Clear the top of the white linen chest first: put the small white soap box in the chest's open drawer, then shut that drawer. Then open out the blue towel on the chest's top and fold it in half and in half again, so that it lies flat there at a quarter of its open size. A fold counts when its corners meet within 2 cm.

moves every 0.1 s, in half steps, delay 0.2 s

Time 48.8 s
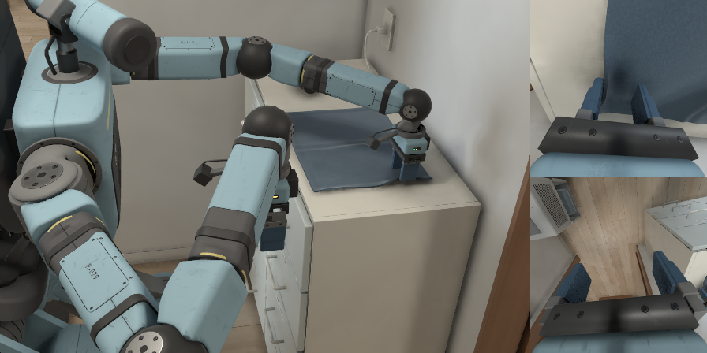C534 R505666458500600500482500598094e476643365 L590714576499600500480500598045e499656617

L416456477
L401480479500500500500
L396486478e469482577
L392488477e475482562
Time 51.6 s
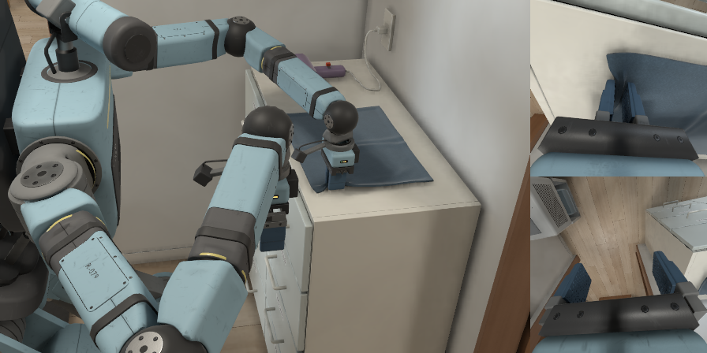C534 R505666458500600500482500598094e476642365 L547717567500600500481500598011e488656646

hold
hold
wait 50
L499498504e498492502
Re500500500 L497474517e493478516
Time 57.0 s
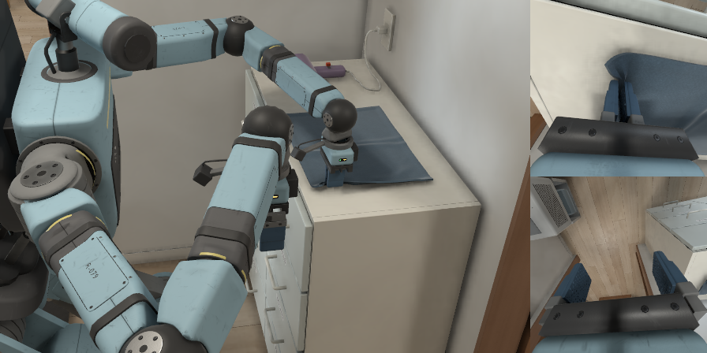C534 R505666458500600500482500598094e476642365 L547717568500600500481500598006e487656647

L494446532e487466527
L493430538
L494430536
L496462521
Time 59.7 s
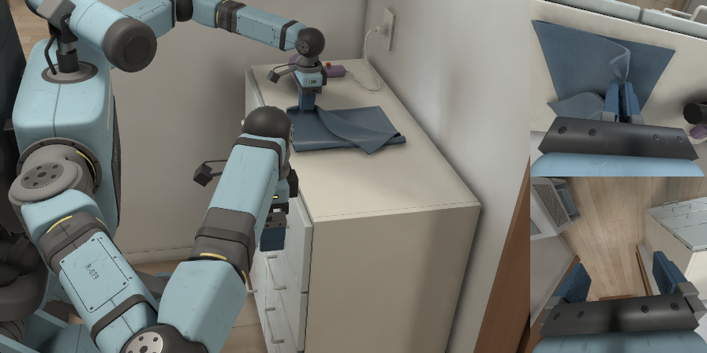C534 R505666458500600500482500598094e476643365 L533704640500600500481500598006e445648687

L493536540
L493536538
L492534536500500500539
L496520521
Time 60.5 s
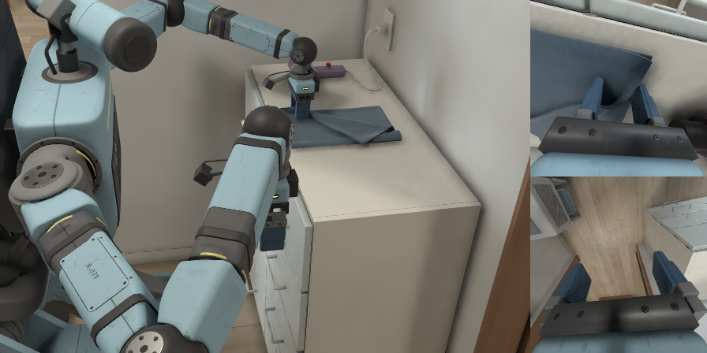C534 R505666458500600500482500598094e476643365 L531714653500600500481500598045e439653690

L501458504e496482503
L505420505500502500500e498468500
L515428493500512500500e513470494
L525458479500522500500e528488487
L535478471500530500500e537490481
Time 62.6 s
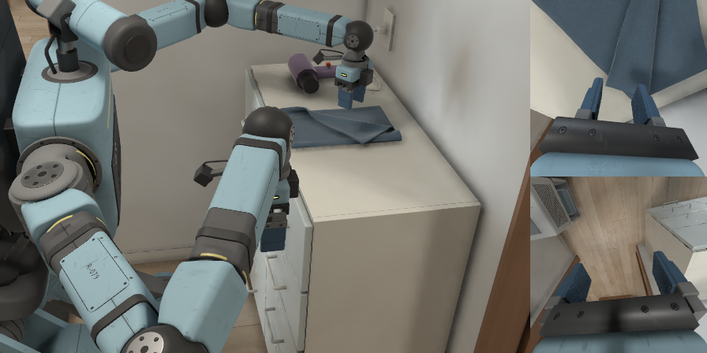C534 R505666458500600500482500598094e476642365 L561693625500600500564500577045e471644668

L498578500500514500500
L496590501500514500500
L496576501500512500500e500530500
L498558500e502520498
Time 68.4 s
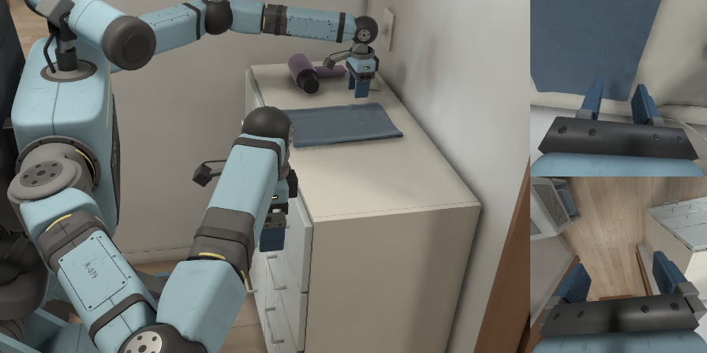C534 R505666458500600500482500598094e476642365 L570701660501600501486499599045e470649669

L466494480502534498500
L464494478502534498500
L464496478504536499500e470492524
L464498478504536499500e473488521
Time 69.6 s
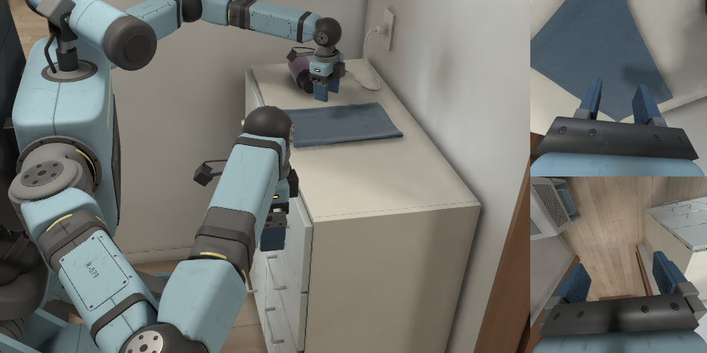C534 R505666458500600500482500598094e476642365 L546698646507600504563492578048e451647684

L464496478502534500500e478492512
L464496478502536500500e478498512
L462496479502536500500e476498513
L462496479502536498500
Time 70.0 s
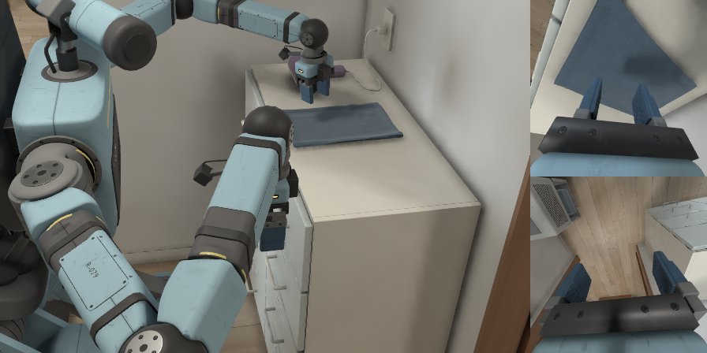C534 R505666458500600500482500598094e476642365 L538697641509599504581490558048e445646687

L464496478504534497500
L464496478504534499500
L464496478502536500500
L466498480502534500500
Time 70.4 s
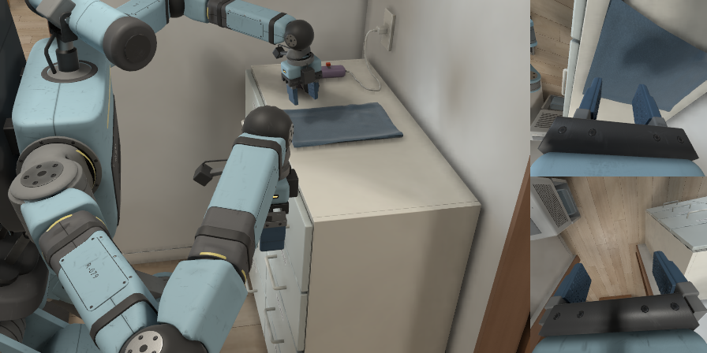C534 R505666458500600500482500598094e476642365 L529696637512599504593488534048e440646690

L477498488500520500500
L493500495500506500500
hold
hold
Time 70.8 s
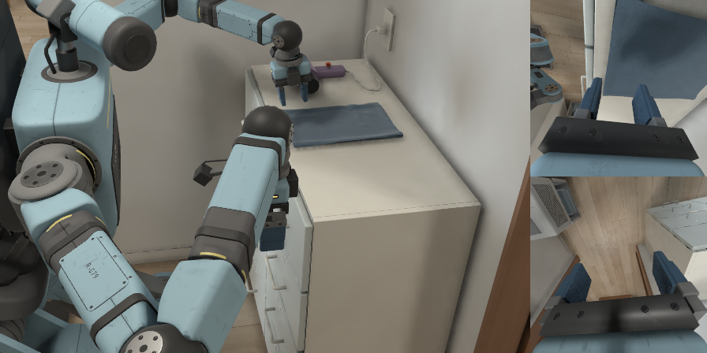C534 R505666458500600500482500598094e476642365 L525695634513599503597487518048e437646691

L508490541497488507500
L513482583494476513500e487490504
L516480601495472517500
L514482591497474515500
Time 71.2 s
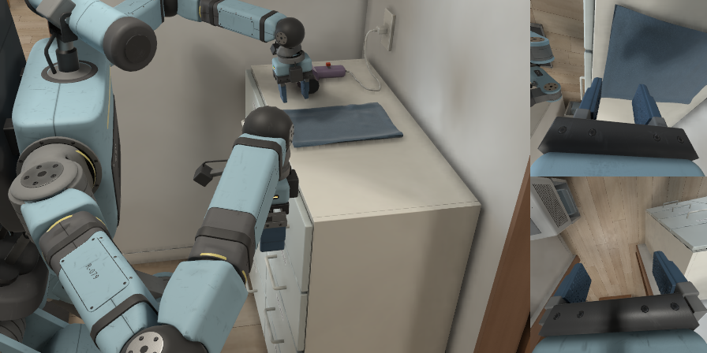C534 R505666458500600500482500598094e476642365 L526694640509600502597491524048e437646691

L510488555497484509500
L503496518
hold
hold
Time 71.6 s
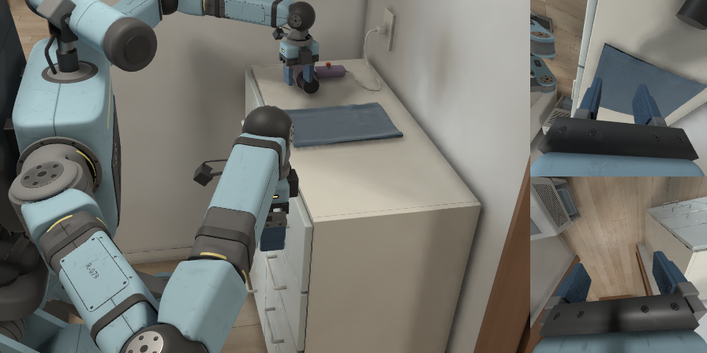C534 R505666458500600500482500598094e476642365 L528691655500600500592500539048e435645692

L495530472503508495500
L490562445504518491500
L490574435504520489500e506518499
L491570437502520487500e511518496
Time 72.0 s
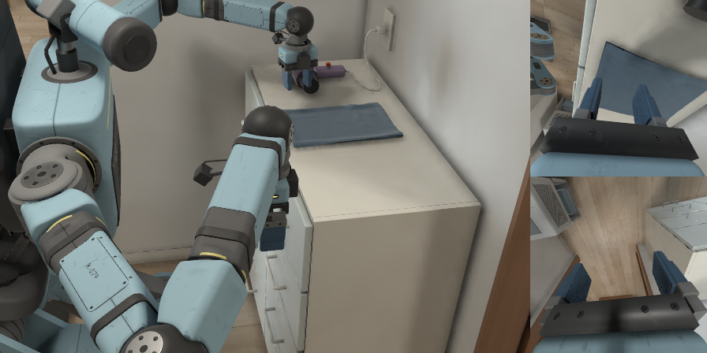C534 R505666458500600500482500598094e476643365 L527698649504600502595496532048e435647692

L490566443502518489500e511522496
L491560451503516491500e513520494
L495550470501510494500e508514497
L500538490500502498490
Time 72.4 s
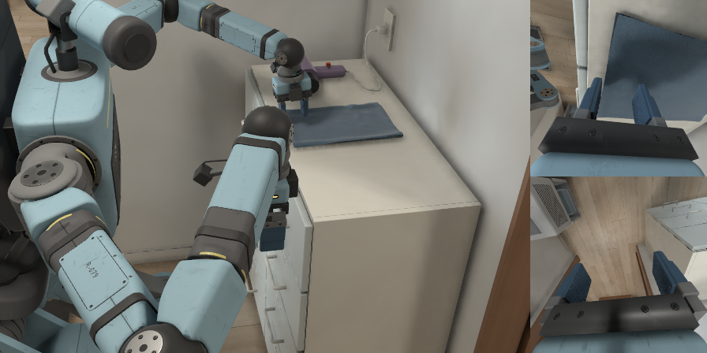C534 R505666458500600500482500598094e476642365 L525712637512599503597488519048e438651691

L504520499
L509504503500500500488
L511502502
L511502504500500500490
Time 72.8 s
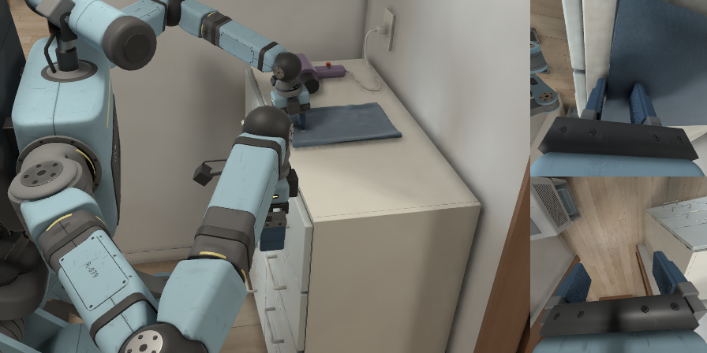C534 R505666458500600500482500598094e476642365 L526717635513599503598487518028e439652690

L513500504
L513502502500500500491
L513502502
L511500502
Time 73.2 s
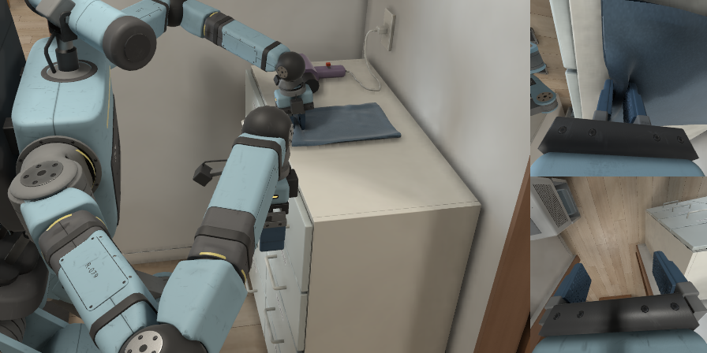C534 R505666458500600500482500598094e476642365 L528717636513599503597486518013e440652690

hold
L502502502500500500496
L500502502500500500490
hold
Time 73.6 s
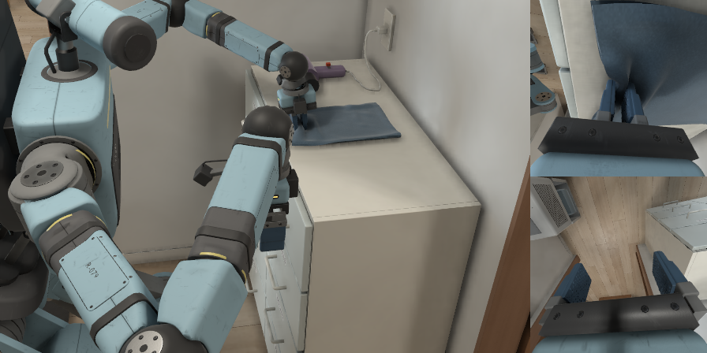C534 R505666458500600500482500598094e476642365 L530717636513599503598486518013e442653689

L502498502498500502494
L511476504498500502494
L521452504500500502494
L525440506501500504500
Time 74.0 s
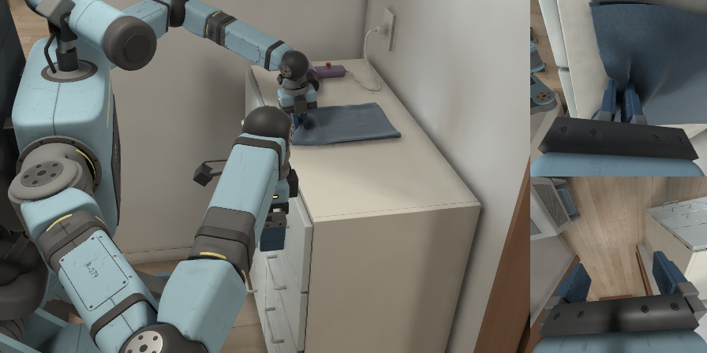C534 R505666458500600500482500598094e476642365 L531715636513599502598487518011e442652689

L525444504
L516466501
L504488501
hold
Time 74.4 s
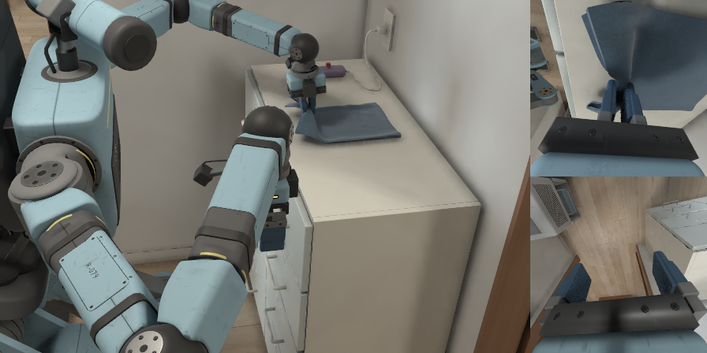C534 R505666458500600500482500598094e476642365 L536704637511599502598489518011e445649687

hold
hold
hold
L538478507501502504500e531486482
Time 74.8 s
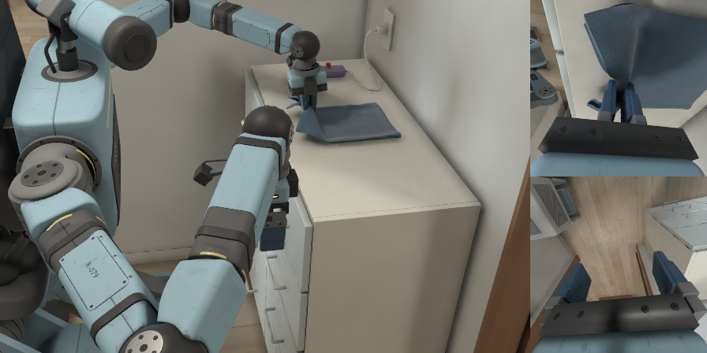C534 R505666458500600500482500598094e476642365 L536704637511599502598489518011e445649687

L578456514501502506500e559478465
L596456515501502506500e571482455
L597472517501502506500e574486448
L599494519501502508500
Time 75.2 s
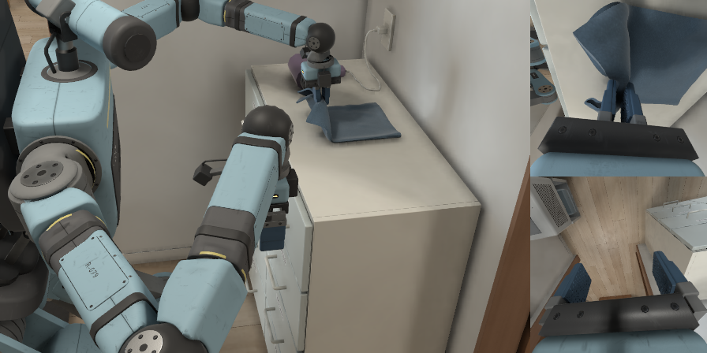C534 R505666458500600500482500598094e476642365 L549697640507600503598493516011e455645681

L599516519501502506500
L599536517501502506500
L590546516501500506500
L571546511
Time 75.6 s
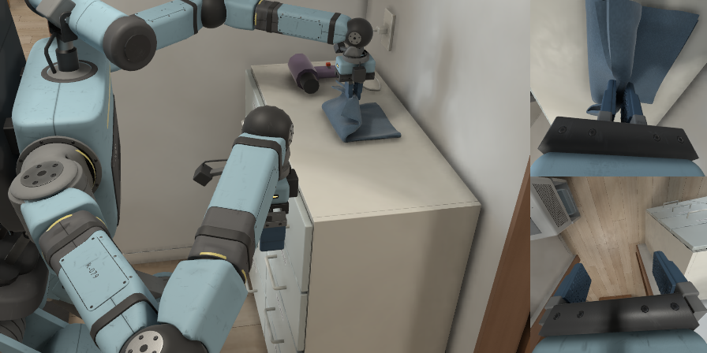C534 R505666458500600500482500598094e476642365 L571699644501600502599499515011e473648666

L552542509
L540542509
L534540508502502498534
L521526504
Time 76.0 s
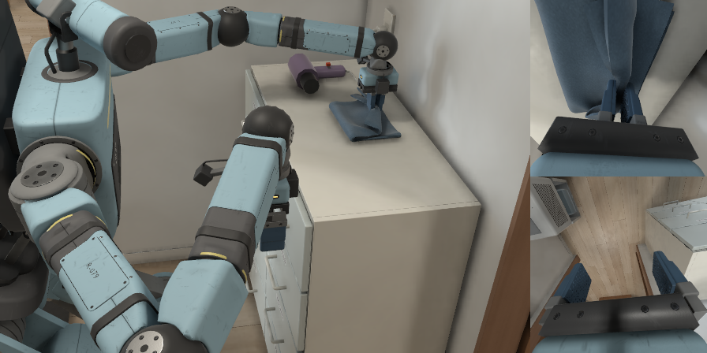C534 R505666458500600500482500598094e476642365 L583708646499600502599500515011e484654652

L508508501500500500500
hold
hold
hold
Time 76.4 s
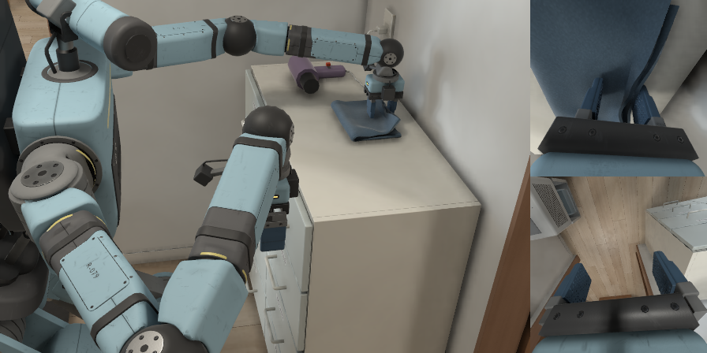C534 R505666458500600500482500598094e476642365 L586712647499600502599501514045e487656648

hold
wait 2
L506458497e503472495
L506424487500500500524e504456497
L490438457500498500500e490468514
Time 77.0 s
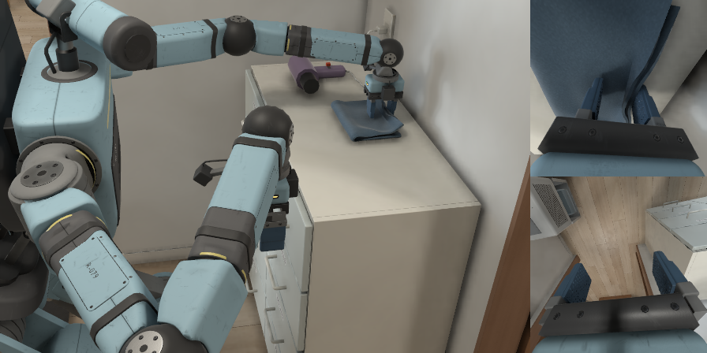C534 R505666458500600500482500598094e476642365 L586711647499600503599501514045e487654647

L473482428498496498540e479486532
L465516417496496499540e481500532
L466530423496496501520e487508521
L476538445
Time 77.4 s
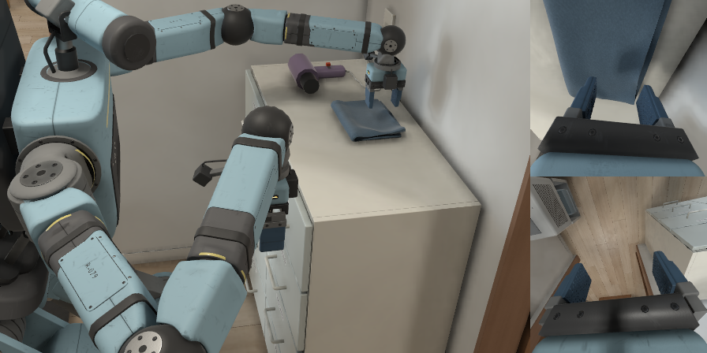C534 R505666458500600500482500598094e476642365 L583701635500600502599499516083e484649652

L489542474
L496550491
L499546496
L500528500
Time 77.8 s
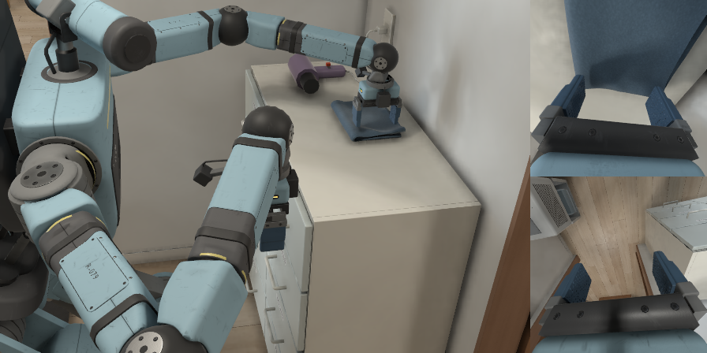C534 R505666458500600500482500598094e476642365 L579710626500600501598500518092e483654653

hold
hold
hold
L499460504
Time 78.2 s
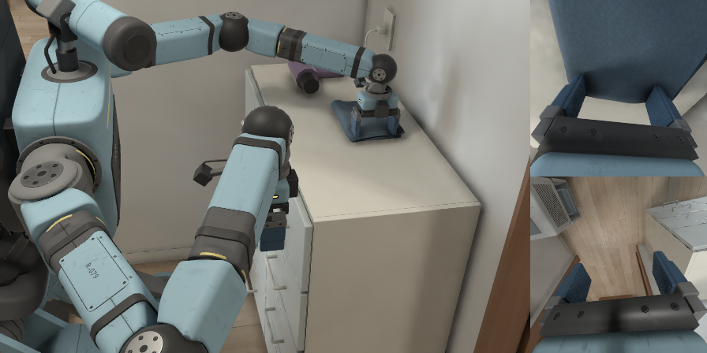C534 R505666458500600500482500598094e476642365 L579714625500600500598500518092e484655653

L494420511500500500494e489458518
L482414534501500496500e472454538
L470430556501500494489e455460555
L461446576501500492500
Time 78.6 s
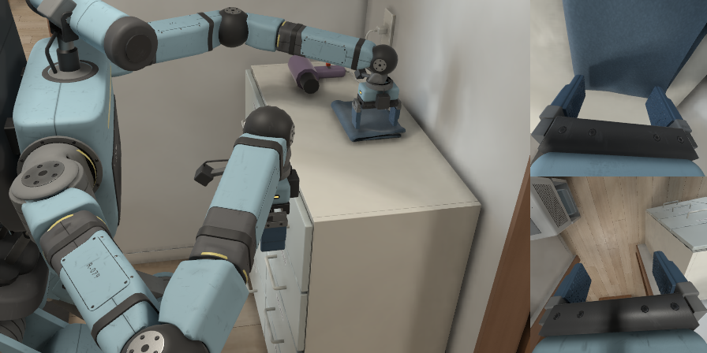C534 R505666458500600500482500598094e476642365 L578703627501600500598499518089e481649657

L460456581501500492494
L458456581501500492500
L458458581503500491495
L458458581503500491500e434484553
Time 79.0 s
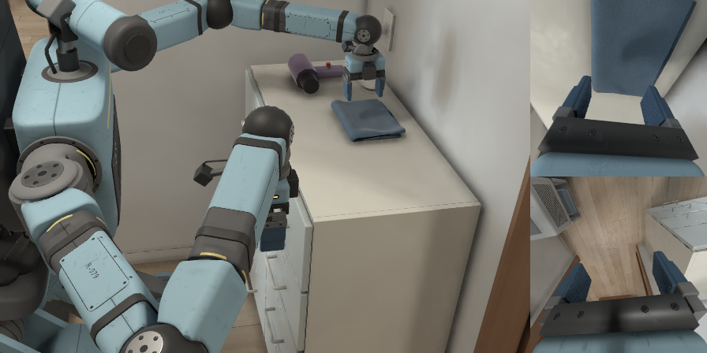C534 R505666458500600500482500598094e476642365 L569691644507600501598493518075e468644671

L461460576501500492500e443480543
L476476547e466488525
L492492514e487502508
hold
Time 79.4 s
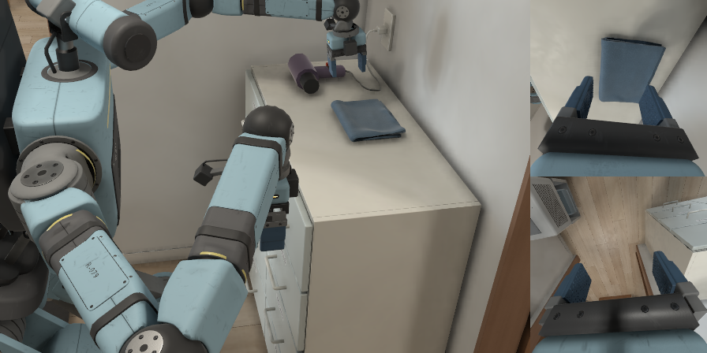C534 R505666458500600500482500598094e476643365 L560683661514599502597486518070e456641680

hold
hold
L500500500
hold
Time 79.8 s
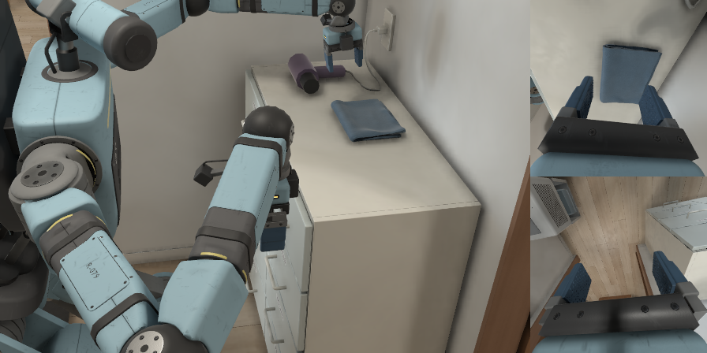C534 R505666458500600500482500598094e476642365 L560682661514599502597486518070e456641680

hold
hold
hold
hold
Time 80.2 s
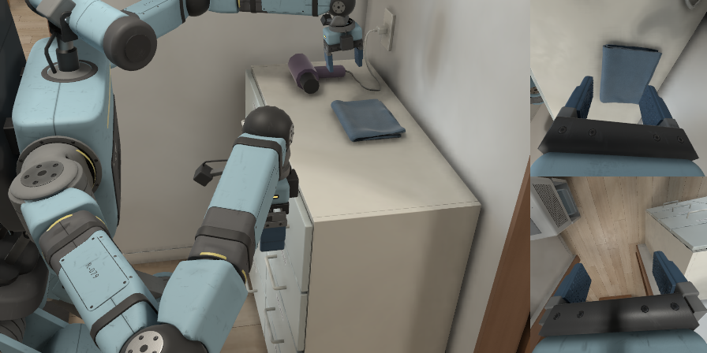C534 R505666458500600500482500598094e476642365 L560682661513599502597486518070e456641680

hold
hold
hold
hold
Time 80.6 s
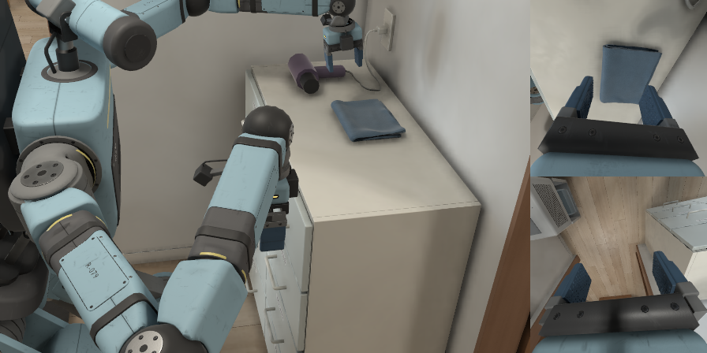C534 R505666458500600500482500598094e476642365 L560682661513599502597486518070e456641680

done
